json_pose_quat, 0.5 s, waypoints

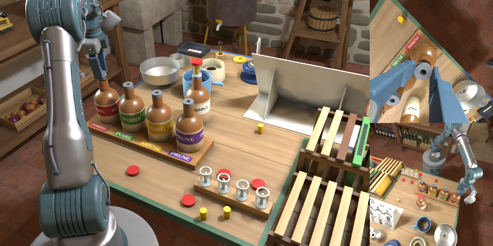R 671 124 232, 11 0 -99, 99 3 11, 35. Base. Camera -410 -293 829, 79 9 -61, 8 -100 -4
{"arm": {"position": [0.671, 0.124, 0.232], "rotation": [0.038, 0.696, 0.716, 0.037], "gripper": 0.035}, "base": [0.000, 0.000, 0.000]}

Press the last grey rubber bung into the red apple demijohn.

{"arm": {"position": [0.672, 0.124, 0.210], "rotation": [0.037, 0.697, 0.715, 0.038], "gripper": 0.025}}
